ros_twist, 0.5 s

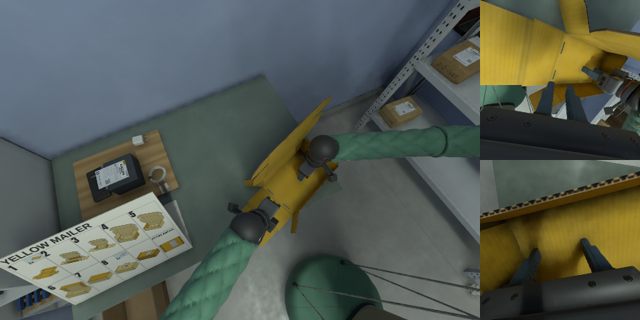R 596 -186 815, 0 0 -100, -7 100 0, 70. L 576 44 920, 3 -57 -82, 15 -81 57, 20. Base. Camera 527 198 1655, 31 -24 -92, -66 -75 -3

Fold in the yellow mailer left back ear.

right_twist: {linear: {x: 0.001, y: -0.001, z: -0.004}, angular: {x: 0.00, y: 0.00, z: 0.00}}
right_gripper: {position: 0.070}
left_twist: {linear: {x: 0.039, y: 0.028, z: -0.011}, angular: {x: -0.03, y: 0.42, z: 0.50}}
left_gripper: {position: 0.020}
cmd_vel: {linear: {x: 0.000, y: 0.000}, angular: {z: 0.000}}
